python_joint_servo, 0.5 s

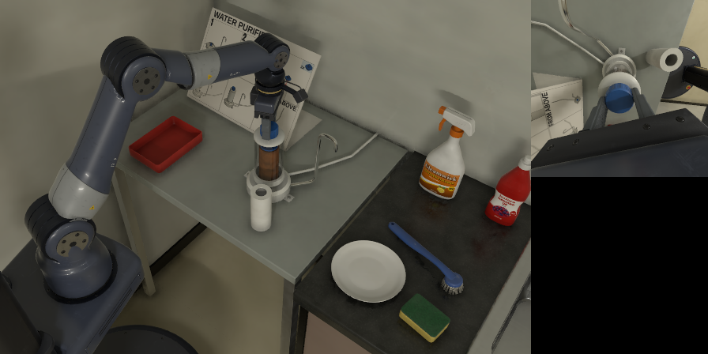R joints 29 42 58 0 79 -127, 542 -263 220, 0 0 -100, -99 -14 0, 45. Torso joints 533. Camera -407 -650 1109, 64 27 -72, 39 -92 1
arm.servo_j([0.502, 0.741, 1.021, 0.004, 1.379, -2.217])
arm.gripper.move(0.045)
torso.move(0.533)

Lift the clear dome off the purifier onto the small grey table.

arm.servo_j([0.502, 0.736, 1.022, 0.001, 1.374, -2.940])
arm.gripper.move(0.035)
